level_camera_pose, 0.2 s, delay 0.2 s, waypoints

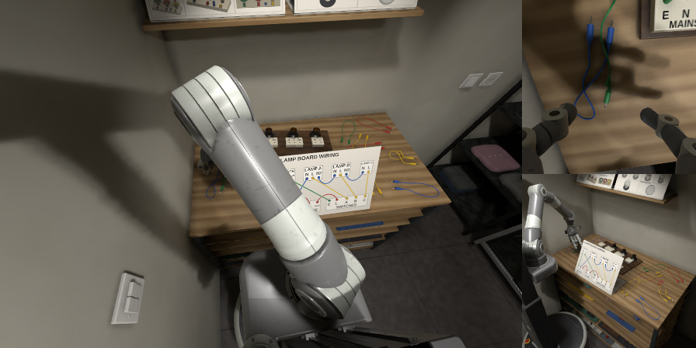R -184 759 536, 0 100 2, 99 0 -11, 81, tips 0 -53 176, 30 124 157, 0 51 178, -30 122 159. Base. Head -9 55. Camera 875, 0 82 57, 100 0 0
R454690384500600502599500489081t500500500i500500500m500500500r500500500 B500500500 E500500

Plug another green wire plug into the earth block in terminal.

R453702382500600500596500474081i500500499m500500499r500503497 E502500
